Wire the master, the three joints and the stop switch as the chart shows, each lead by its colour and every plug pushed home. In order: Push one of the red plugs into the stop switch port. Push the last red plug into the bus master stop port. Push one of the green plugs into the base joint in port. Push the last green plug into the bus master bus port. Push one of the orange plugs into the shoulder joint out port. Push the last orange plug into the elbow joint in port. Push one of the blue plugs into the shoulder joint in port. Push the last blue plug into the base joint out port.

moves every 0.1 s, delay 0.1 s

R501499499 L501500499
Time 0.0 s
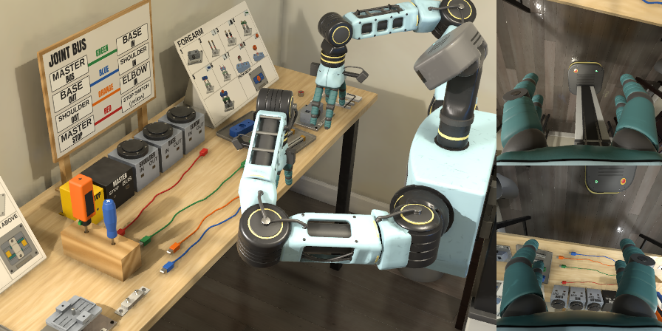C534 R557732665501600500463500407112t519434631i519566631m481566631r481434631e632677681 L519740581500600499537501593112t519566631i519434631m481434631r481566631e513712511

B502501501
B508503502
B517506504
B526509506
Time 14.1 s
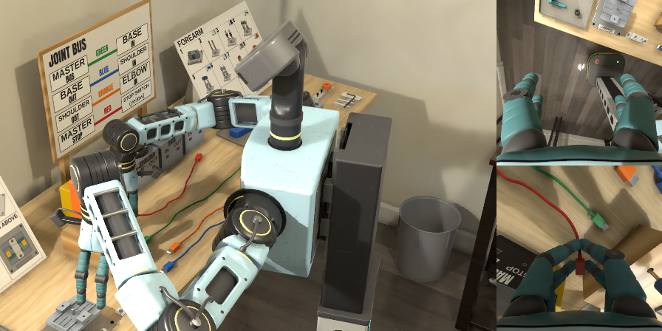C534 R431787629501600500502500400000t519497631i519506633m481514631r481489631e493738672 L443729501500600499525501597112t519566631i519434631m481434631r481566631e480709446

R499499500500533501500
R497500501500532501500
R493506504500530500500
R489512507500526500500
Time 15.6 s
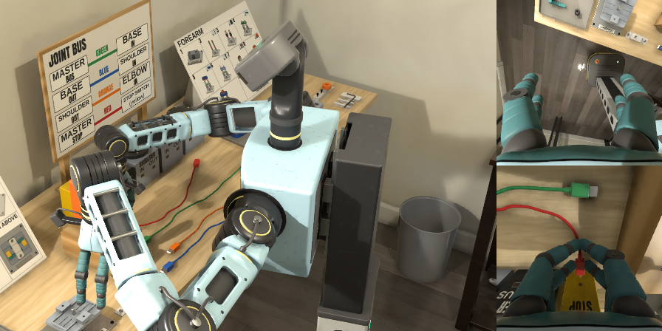C534 R424793632501600500449500414000t519497631i519506633m481514631r481489631e491742669 L443729501500600499525501597112t519566631i519434631m481434631r481566631e480709446

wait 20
R500500500
R498500501
R496500503
R495500504
R495500504499501500500
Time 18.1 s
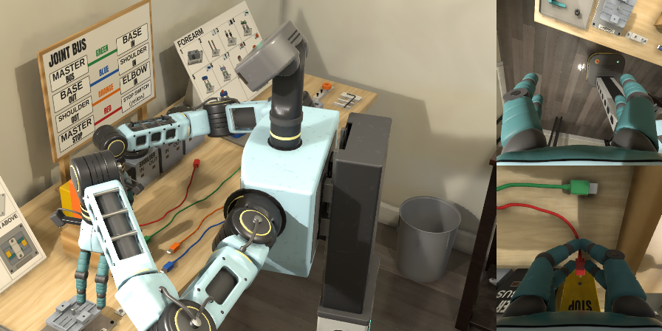C534 R423793633501600500449500414000t519497631i519506633m481514631r481489631e491742668 L443729501500600499525501597112t519566631i519434631m481434631r481566631e480709446

R495500503
R495500503
R495500503500500500500
R495499503
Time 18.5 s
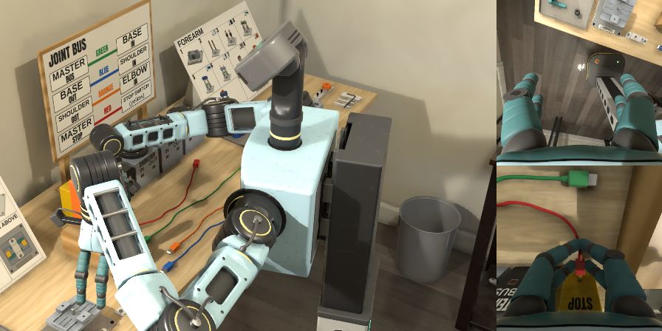C534 R421793634501600499448500415000t519497631i519506633m481514631r481489631e490741668 L443729501500600499525501597112t519566631i519434631m481434631r481566631e480709446

R496499504
R496499504
R496500504
R495500504
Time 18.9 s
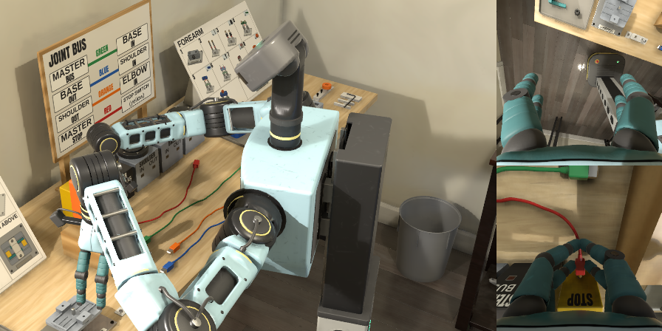C534 R419793635501600499448500415000t519497631i519506633m481514631r481488631e489741667 L443729501500600499525501597112t519566631i519434631m481434631r481566631e480709446

R495500504
R494499504
R493499504
R492499505
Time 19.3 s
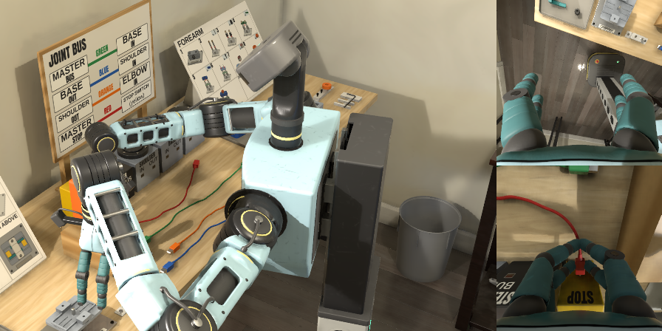C534 R418793636502600499448500415000t519497631i519506633m481514631r481488631e488740666 L443729501500600499525501597112t519566631i519434631m481434631r481566631e480709446

R491500506
R491500506
R500500501500500500500
R501501500500500501500
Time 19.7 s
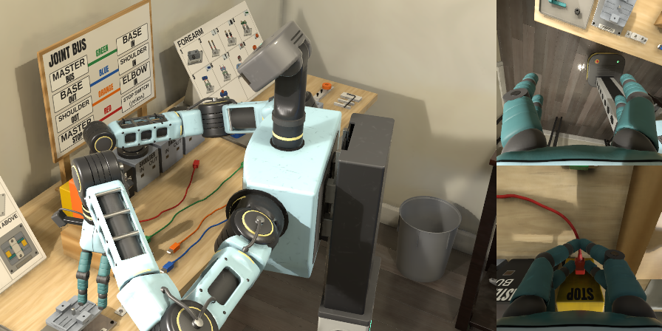C534 R417793637502600499448500415000t519497631i519506633m481514631r481488631e487740665 L444729501500600499525501597112t519566631i519434631m481434631r481566631e480709446

R500501500
hold
hold
hold
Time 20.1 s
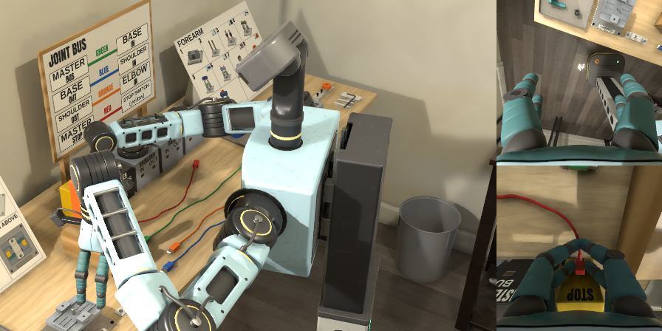C534 R417793636501600499448500415000t519497631i519506633m481514631r481488631e488740665 L443729502500600499525501597112t519566631i519434631m481434631r481566631e480709446

R501500500
R503500499
R503500498
hold
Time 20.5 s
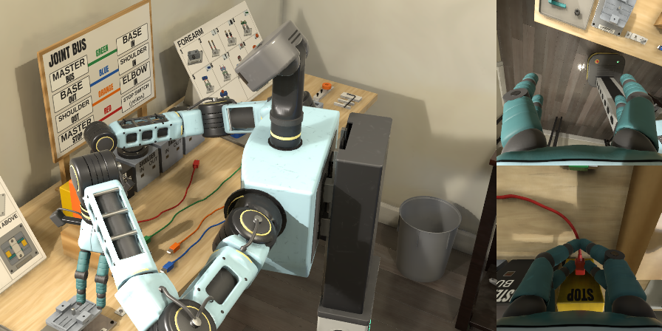C534 R417793636501600499448500415000t519497631i519506633m481514631r481488631e488740666 L443729502500600499525501597112t519566631i519434631m481434631r481566631e480709446

hold
R502499500
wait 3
Rt500524484i500462471
Rt500518489i500468478m500470483r500530482
Rt500500497i500491492m500488494r500511494
Rt500485500i500512498m500505499r500493499
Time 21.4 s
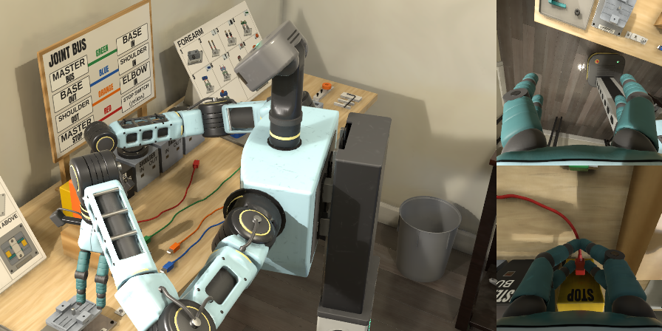C534 R417793636501600499448500415000t519497631i519506633m481514631r481488631e488741666 L443729502500600499525501597112t519566631i519434631m481434631r481566631e480709446

Rt500483500i500516499m500508500r500490500
Rt500485501m500509500r500489500
hold
Rm500503500r500497500
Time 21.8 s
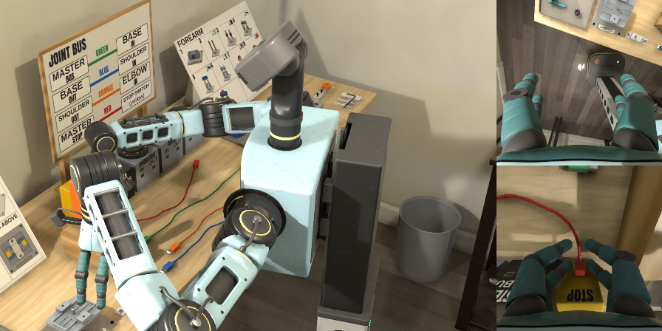C534 R418793636501600499448500415021t519481631i519517631m481520631r481480631e488741666 L443729501500600499525501597112t519566631i519434631m481434631r481566631e480709446

R501499500i500502500
R504492498m500499500r500501500
R509482496501500500500
R514478495501501500500
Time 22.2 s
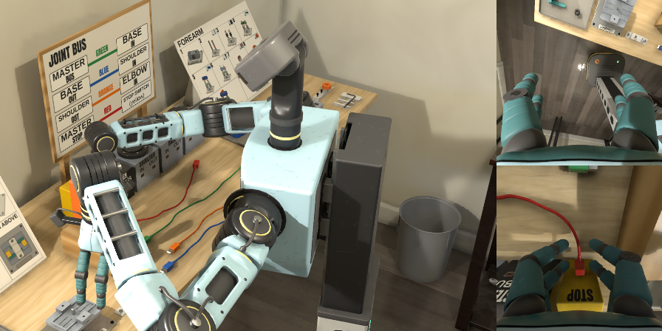C534 R418792636501600499448500415028t519478631i519522631m481523631r481477631e488740667 L443729501500600499525501597112t519566631i519434631m481434631r481566631e480709446

R517478495
R525482505500506500500
R533485517500513500500
R541489532500519500500
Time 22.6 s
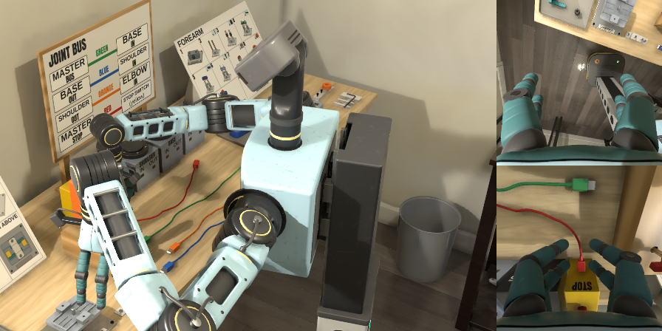C534 R425784635501600500445500417028t519478631i519522631m481522631r481478631e493739672 L443729501500600499525501597112t519566631i519434631m481434631r481566631e480709446

R546491542500523500500
R547493549500526499500
R546495553499527499500
R541499556499527499500
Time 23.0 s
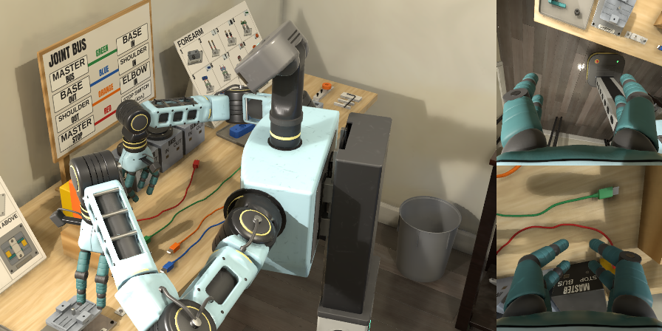C534 R438782647499600500427500432028t519478631i519522631m481522631r481478631e506738681 L443729502500600499525501597112t519566631i519434631m481434631r481566631e480709446

R537502559500527499500
R533505561500527499500
R531506561500527499500
R530506561500526499500
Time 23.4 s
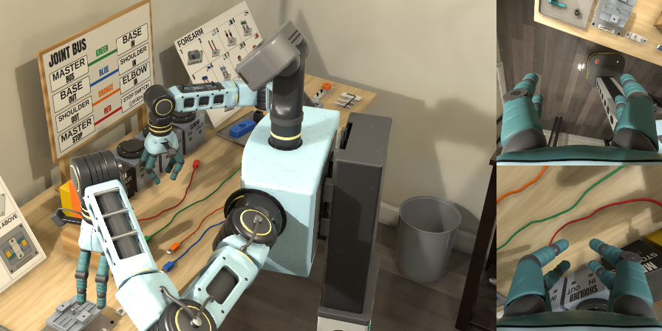C534 R454782669500600499407499463028t519478631i519522631m481522631r481478631e529730690 L443729502500600499525501597112t519566631i519434631m481434631r481566631e480709446

R530506561501526499500
R530506560501525500500
R530506558501525500500
R525504549500521500500
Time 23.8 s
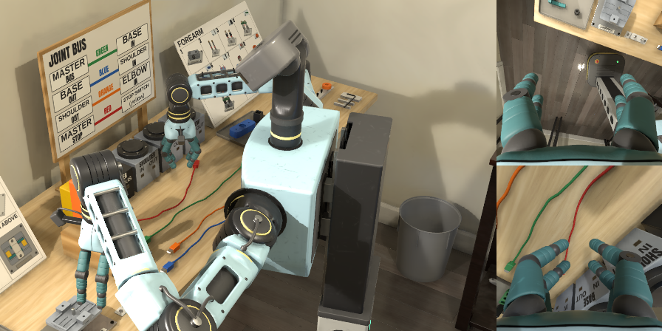C534 R464785690500600499400500493028t519478631i519522631m481522631r481478631e541720692 L443729502500600499525501597112t519566631i519434631m481434631r481566631e480709446

R520503537500517500500
R512501522501510500500
R506500510501505500500
hold
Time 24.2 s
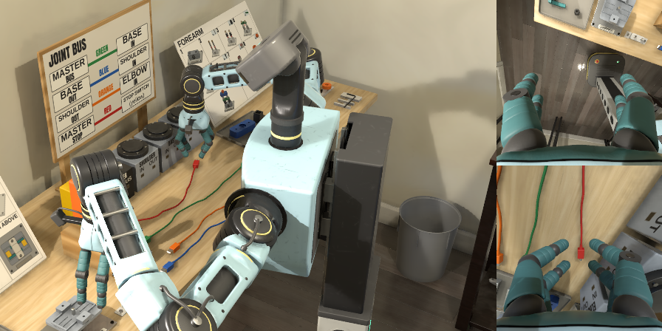C534 R471786702500600499401500512028t519478631i519522631m481522631r481478631e545716692 L443729502500600499525501597112t519566631i519434631m481434631r481566631e480709446

hold
hold
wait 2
R500500498
hold
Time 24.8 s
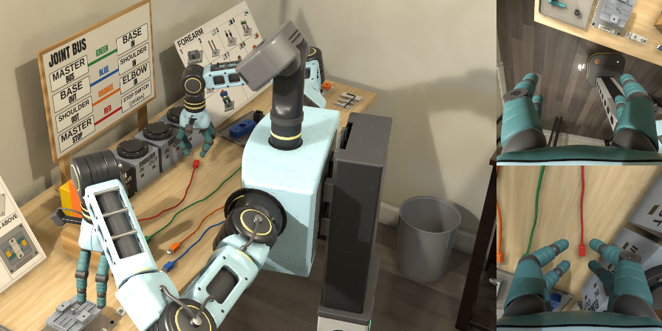C534 R471786702500600499401500513028t519478631i519522631m481522631r481478631e545716692 L443729502500600499525501597112t519566631i519434631m481434631r481566631e480709446

hold
hold
R500508503499500500500
R499517506498500500500
R498528507497499500500
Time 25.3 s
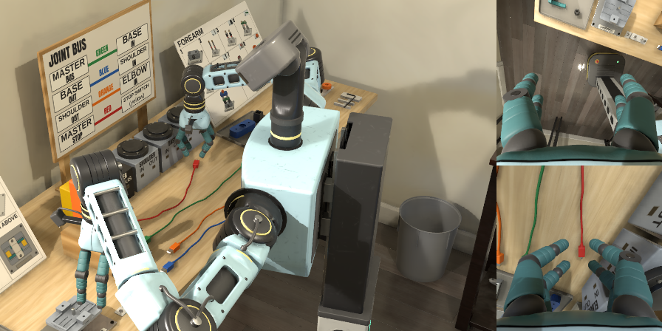C534 R471787702500600499401500513028t519478631i519522631m481522631r481478631e545717692 L443729502500600499525501597112t519566631i519434631m481434631r481566631e480709446

R498533507497500500500
R499533504
R500528502
R501518500
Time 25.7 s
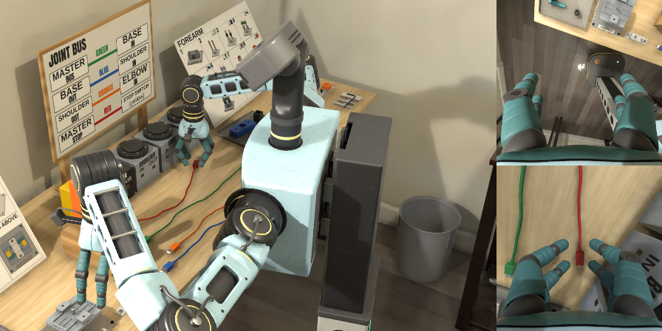C534 R470799705500600495401501513028t519478631i519522631m481522631r481478631e541723692 L443729502500600499525501597112t519566631i519434631m481434631r481566631e480709446

Rt500505500i500495500m500496500r500505500
R501502499
Ri500495500m500496500
Rt500505500i500495500m500496500r500505500
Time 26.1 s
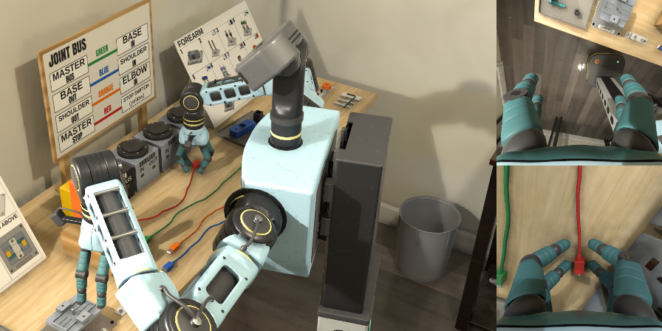C534 R470802705500600495401501513022t519481631i519519631m481520631r481480631e541724691 L443729502500600499525501597112t519566631i519434631m481434631r481566631e480709446

Rt500505500i500495500m500496500r500505500
Ri500495500m500496500
Rt500505500i500495500m500496500r500505500
Rt500505500i500495500m500496500r500505500
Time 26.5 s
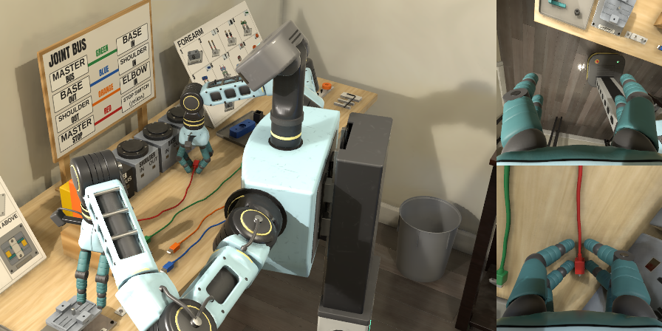C534 R470802705500600496401501513010t519487631i519513631m481516631r481485631e541724691 L443729502500600499525501597112t519566631i519434631m481434631r481566631e480709446

Rt500505500i500495500m500501500r500502500
Rt500505500i500495500m500501500r500500499
Rt500505500i500495500
Rt500505500i500494500
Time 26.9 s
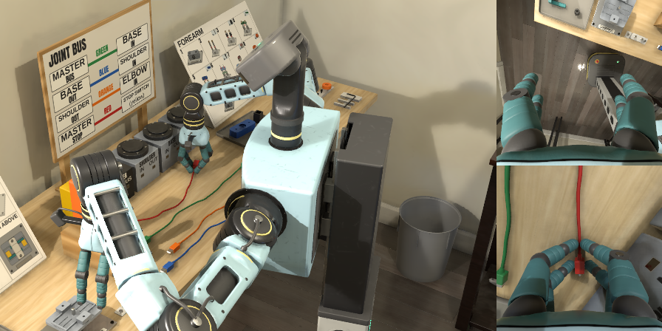C534 R470802705500600496401501513000t519492631i519509631m481516631r481485631e541724691 L443729502500600499525501597112t519566631i519434631m481434631r481566631e480709446

Rt500506499i500494499
Rt500507499i500493499r500499500
R501501500t500507497i500489495m500492498r500507498
Rt500516491i500475486m500478490r500521491
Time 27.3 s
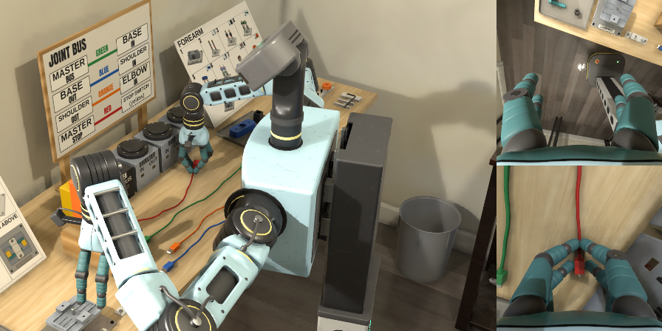C534 R470802705500600496401500513000t519494633i519508633m481516631r481484631e541724691 L443729502500600499525501597112t519566631i519434631m481434631r481566631e480709446

Rt500525484i500464474m500466480r500533481
Rt500526483i500461471m500465478r500535478
hold
Ri500463472
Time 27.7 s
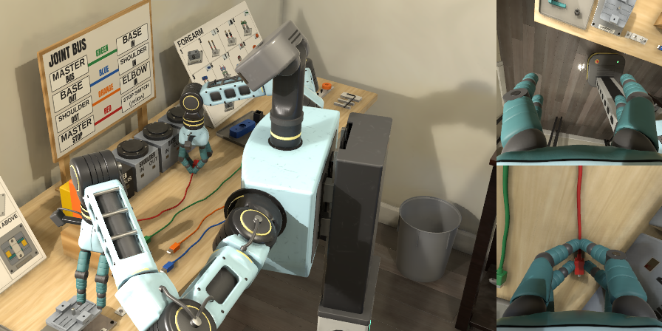C534 R470802705500600495401500513000t519496631i519506632m481513630r481487630e541724691 L443729502500600499525501597112t519566631i519434631m481434631r481566631e480709446

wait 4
R501498500500499500500
R501490499
R501477497501498500500
R502461496501496500500
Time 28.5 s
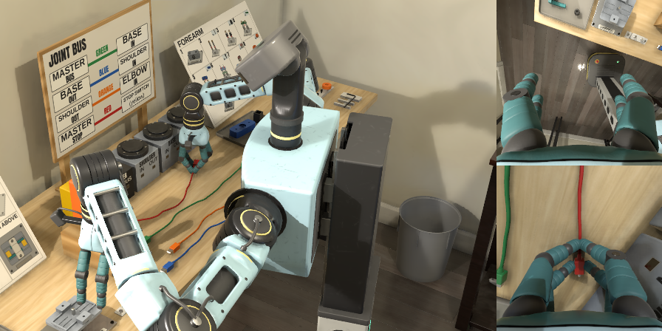C534 R470801705500600496401500512000t519496631i519506632m481513630r481487630e541722692 L443729502500600499525501597112t519566631i519434631m481434631r481566631e480709446

R501448494502494500500
R500440491502492500500
R497439485502489500500
R490448473501482499500
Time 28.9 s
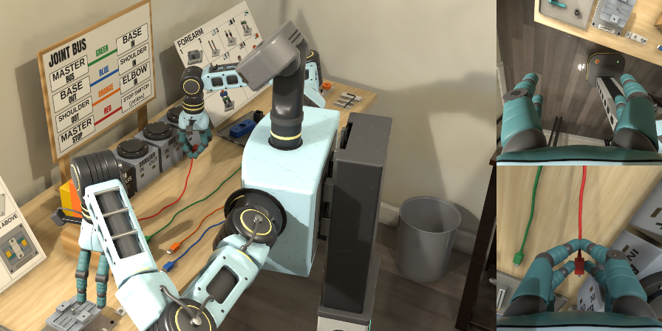C534 R470786703500600498400500506000t519496631i519506632m481513630r481487630e544717692 L443729502500600499525501597112t519566631i519434631m481434631r481566631e480709446

R482459462500475499500
R476473452500469499500e473517501
R472483447500467500500e466521499
R471490444500466500500
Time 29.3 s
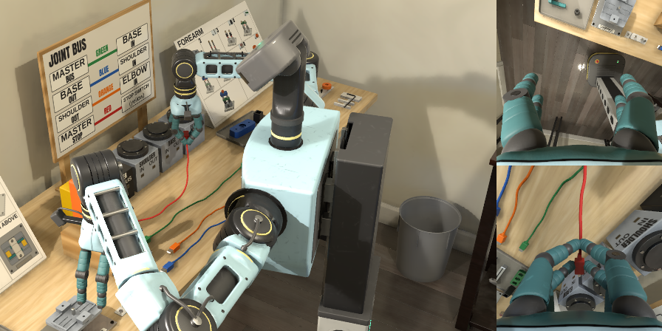C534 R464770692501600499402500480000t519496631i519506632m481513630r481487630e540719692 L443729502500600499525501597112t519566631i519434631m481434631r481566631e480709446

R470493444499466500500
R470499444499467500500
R469505444499469500500
R470515445500473500500
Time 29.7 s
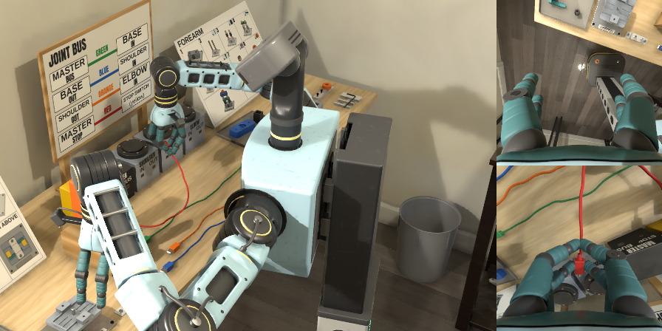C534 R453768673501600499418501442000t519496631i519506632m481513630r481487630e525727690 L443729502500600499525501597112t519566631i519434631m481434631r481566631e480709446

R471522447500477501500
R473529452500481501500
R475534458499485501500
R479538470499489501500
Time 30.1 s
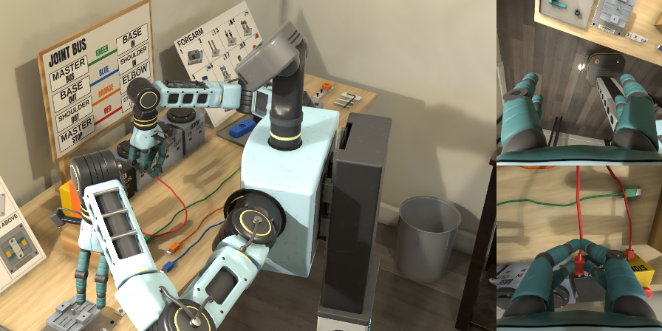C534 R441774655502600500439501421000t519496631i519506632m481513630r481487630e510735684 L443729502500600499525501597112t519566631i519434631m481434631r481566631e480709446

R483540481500493501500
R489537492500496501500
R493531499
R497519502
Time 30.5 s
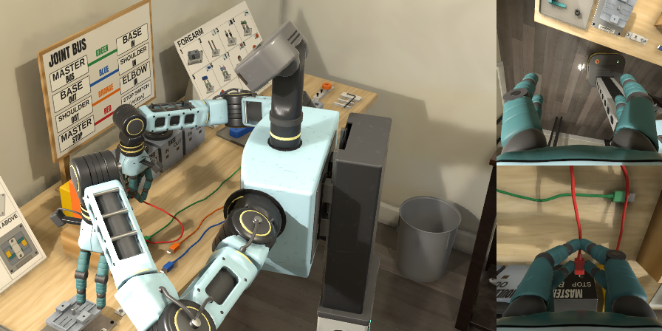C534 R434788646502600500448501414000t519496631i519506632m481513630r481487630e503741678 L443729501500600499525501597112t519566631i519434631m481434631r481566631e480709446

R499509502
hold
hold
hold
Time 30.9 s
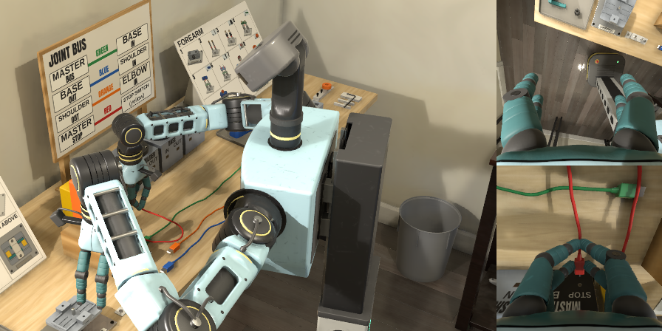C534 R433793647501600500449500414000t519496631i519506632m481513630r481487630e503743677 L443729502500600499525501597112t519566631i519434631m481434631r481566631e480709446

hold
hold
R501499501
hold
hold
R501500501
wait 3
R500499501
R498500501
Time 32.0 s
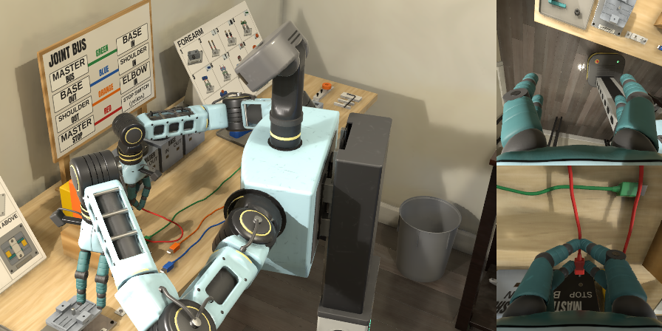C534 R433793647501600500448500414000t519496631i519506632m481513630r481487630e503743677 L443729502500600499525501597112t519566631i519434631m481434631r481566631e480709446

R496500502500499500500
R495501503
R495501503
R495501503500499501500
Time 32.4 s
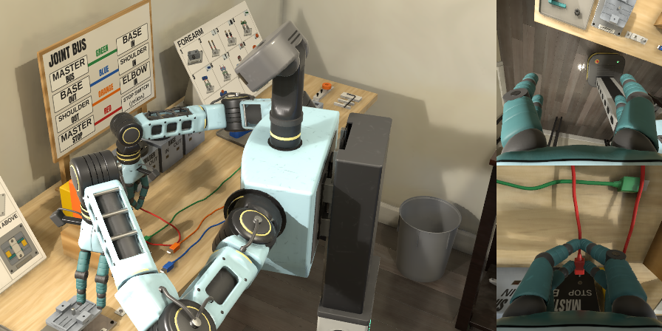C534 R431793648502600500449500414000t519496631i519506632m481513630r481487630e502743676 L443729502500600499525501597112t519566631i519434631m481434631r481566631e480709446

R495500502
R495500503
R495500503
R495500503
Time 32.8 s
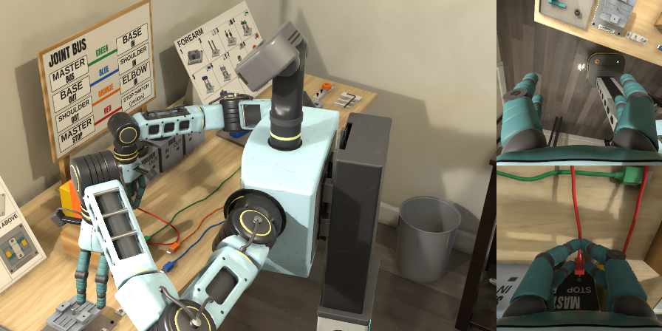C534 R429793649501600500450500413000t519496631i519506632m481513630r481487630e501742676 L443729502500600499525501597112t519566631i519434631m481434631r481566631e480709446

R495499503
R495499504
R495499504
R495499504
